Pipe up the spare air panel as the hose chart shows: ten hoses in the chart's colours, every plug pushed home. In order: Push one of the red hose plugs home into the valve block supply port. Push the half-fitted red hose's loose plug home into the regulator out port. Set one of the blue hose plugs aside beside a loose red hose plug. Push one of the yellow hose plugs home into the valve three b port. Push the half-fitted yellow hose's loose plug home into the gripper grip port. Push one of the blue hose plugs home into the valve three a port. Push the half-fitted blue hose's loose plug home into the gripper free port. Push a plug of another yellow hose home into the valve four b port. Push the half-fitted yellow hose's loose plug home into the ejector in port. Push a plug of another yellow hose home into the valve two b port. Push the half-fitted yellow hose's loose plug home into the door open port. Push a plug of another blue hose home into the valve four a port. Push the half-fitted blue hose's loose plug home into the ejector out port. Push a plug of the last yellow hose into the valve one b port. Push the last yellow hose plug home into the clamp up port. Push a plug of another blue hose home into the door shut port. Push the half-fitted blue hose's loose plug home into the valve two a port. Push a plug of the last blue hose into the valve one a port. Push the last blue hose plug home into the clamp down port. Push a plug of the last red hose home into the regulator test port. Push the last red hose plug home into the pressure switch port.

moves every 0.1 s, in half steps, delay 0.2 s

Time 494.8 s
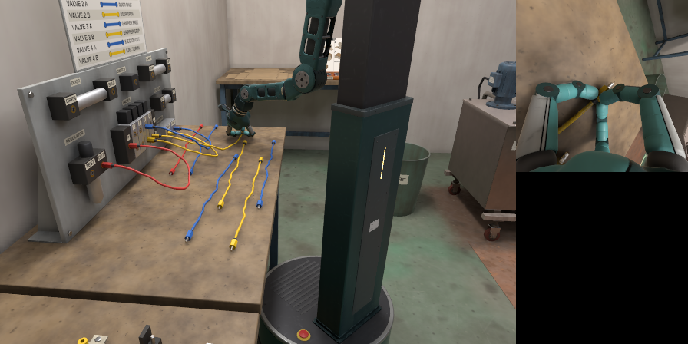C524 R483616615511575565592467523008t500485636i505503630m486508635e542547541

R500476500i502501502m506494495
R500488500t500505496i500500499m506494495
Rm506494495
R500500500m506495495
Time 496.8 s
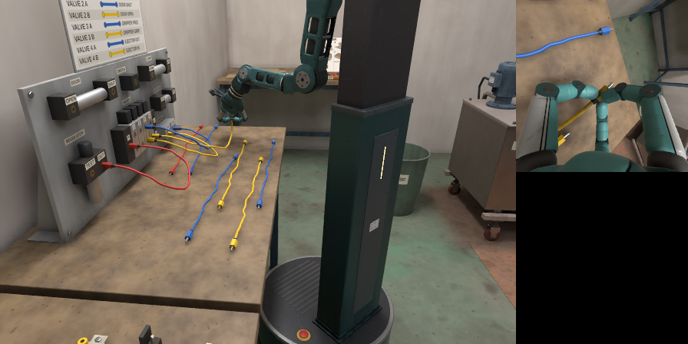C524 R471599612489577563583472549010t500485636i507504632m486508636e542547541

R457476489497466507500t500505497i499500500m506494495
R459476489497466507500t500506496m507494494
R460476488499466508500t500505496m507494494
R460476488499466508500i500500501m506494495
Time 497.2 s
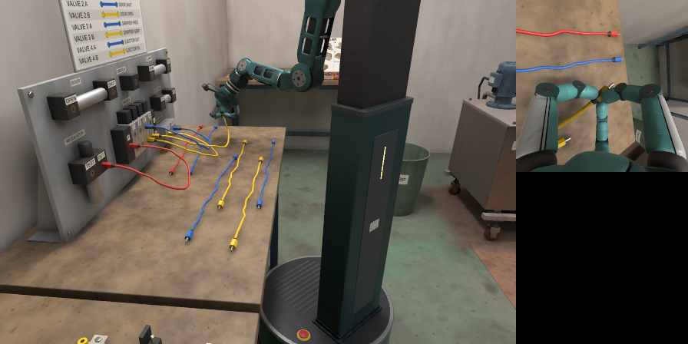C524 R461594609470577556568477569010t500485636i507504631m486508636e539546544

R462476488499464508500m506494495
R462474486499464508500t500506496i499500500m507494494
R465474485499466508500i498499499m508493493
R464474487500466511500t500507495i497499498m509492492
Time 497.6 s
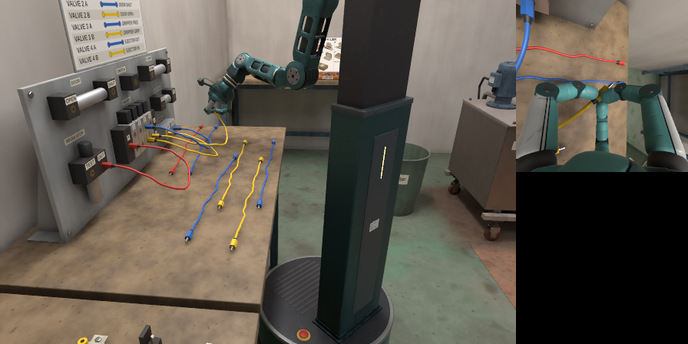C524 R452588606451575545549481585010t500485636i507504632m486508636e535545549

R467476486500466511500t500505497i500501501m506494495
R469474485501464509500m506494495
R471474486501464509500i502502502m506494495
R472476484501466509500t500506496i500501501m507493494
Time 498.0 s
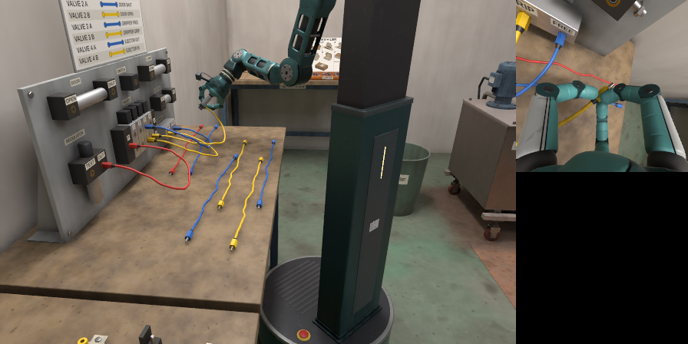C524 R443583602436571530527484595009t500485636i506503631m486508636e531543554

R470476483499466508500t500505496i501501501m506494494
R469476485498468510500m506494494
R469478487498470510500i500500501m507494494
R470484490499476508500i500501501m506494495
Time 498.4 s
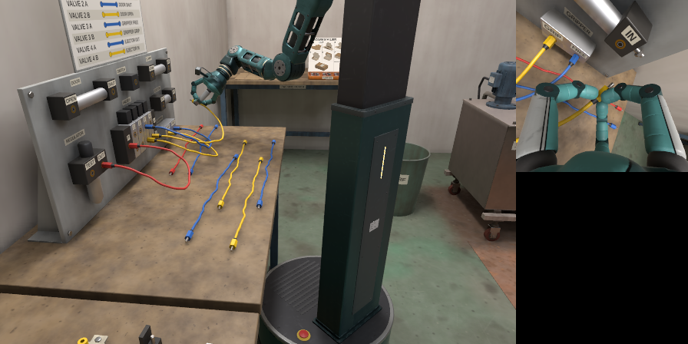C524 R437577598426566512502484599010t500485636i507504631m486508636e525540560

R468490493500482506500m506494495
R471498497498488504500m506494495
R477502499499494502500m506494495
R485504500m506494495
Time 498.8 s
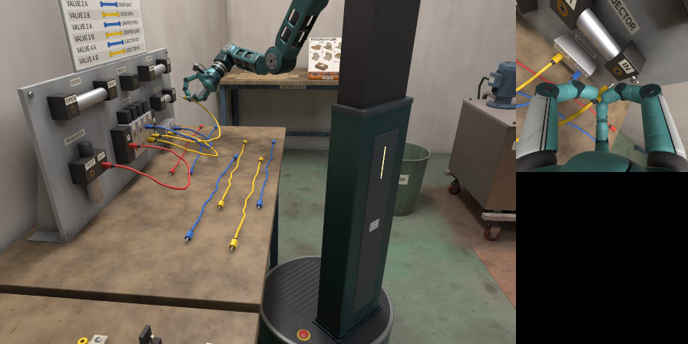C524 R430574595421561497485484598010t500485636i507504632m486508636e519535567

Rm506494495
Rm506494495
Rm506494495
Rm506494495
